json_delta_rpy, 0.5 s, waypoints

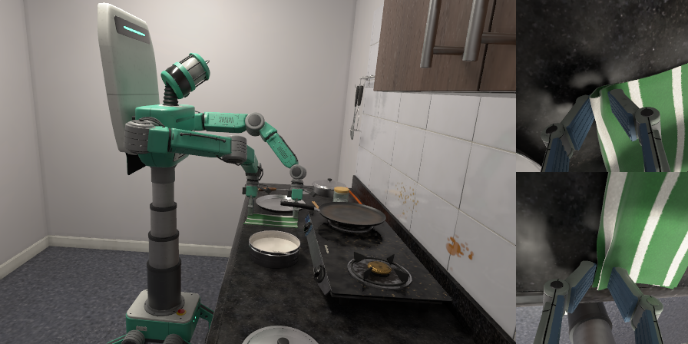R 403 119 17, 0 -28 -96, 0 -96 28, 16. L 625 119 18, 0 -28 -96, 0 -96 28, 16. Base. Camera 535 -1476 612, -6 97 -23, 100 8 5

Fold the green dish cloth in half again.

{"right": {"position": {"x": -2.1, "y": 2.1, "z": 21.9}, "rotation": {"roll": 0.5, "pitch": -0.1, "yaw": 0.0}}, "left": {"position": {"x": -4.4, "y": 8.8, "z": 27.0}, "rotation": {"roll": 0.8, "pitch": -0.9, "yaw": -5.5}, "grip": 0.20}}
